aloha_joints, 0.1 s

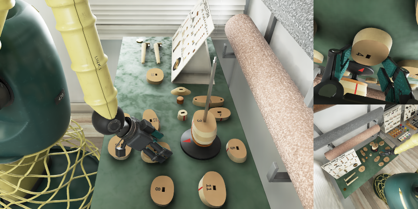R joints 154 -10 7 144 -33 34 15, 571 -71 33, 54 35 -77, -54 84 0, 68. Torso joints 405. Base. Camera 678 -607 698, -16 73 -66, 98 22 1
[2.687, -0.168, 0.131, 2.508, -0.576, 0.597, 0.262, 0.61, 0.405, 0.000, 0.000, 0.000]

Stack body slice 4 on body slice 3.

[2.743, -0.138, 0.158, 2.492, -0.592, 0.518, 0.293, 0.49, 0.405, 0.000, 0.000, 0.000]
